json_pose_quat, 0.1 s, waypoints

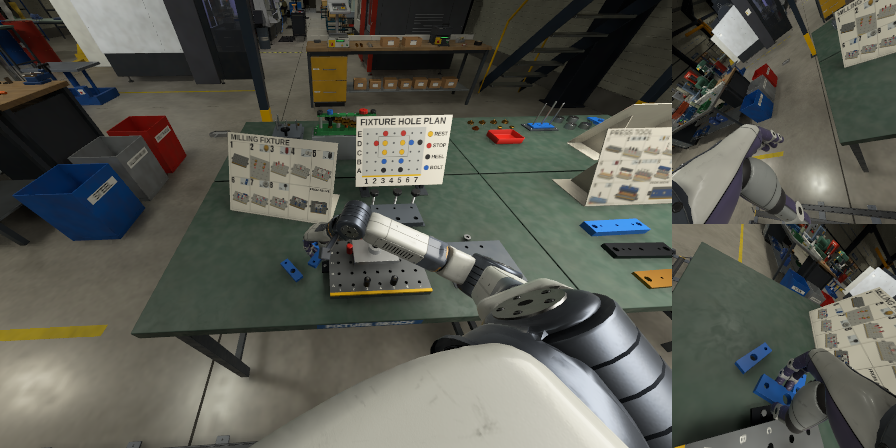R 507 -179 928, 1 0 -100, 85 52 0, 22, tips 14 28 124, 24 64 126, 6 65 125, -10 41 57, -22 42 51. L 412 464 1216, 0 0 -100, -100 0 0, 96, tips 15 12 123, 21 -106 124, 4 -106 125, -13 -107 122, -28 -104 102. Base. Head -28 47. Camera 121 -38 1495, 61 -32 -73, -47 -88 0
{"right": {"position": [0.507, -0.179, 0.928], "rotation": [0.004, 0.489, 0.872, -0.001], "gripper": 0.022, "thumb": [0.014, 0.028, 0.124], "index": [0.024, 0.064, 0.126], "middle": [0.006, 0.065, 0.125], "ring": [-0.010, 0.041, 0.057], "little": [-0.022, 0.042, 0.051]}, "left": {"position": [0.412, 0.464, 1.216], "rotation": [0.000, 0.707, -0.707, 0.001], "gripper": 0.096, "thumb": [0.015, 0.012, 0.123], "index": [0.021, -0.106, 0.124], "middle": [0.004, -0.106, 0.125], "ring": [-0.013, -0.107, 0.122], "little": [-0.028, -0.104, 0.102]}, "base": [0.000, 0.000, 0.000], "head": [-0.485, 0.813]}

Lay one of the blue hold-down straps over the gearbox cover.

{"right": {"position": [0.442, -0.239, 0.945], "rotation": [-0.001, 0.335, 0.942, -0.001], "gripper": 0.008, "thumb": [0.019, 0.062, 0.110], "index": [0.021, 0.044, 0.118], "middle": [0.005, 0.048, 0.117], "little": [-0.021, 0.041, 0.052]}, "left": {"position": [0.412, 0.464, 1.215], "rotation": [0.000, 0.707, -0.707, 0.000]}, "head": [-0.477, 0.812]}
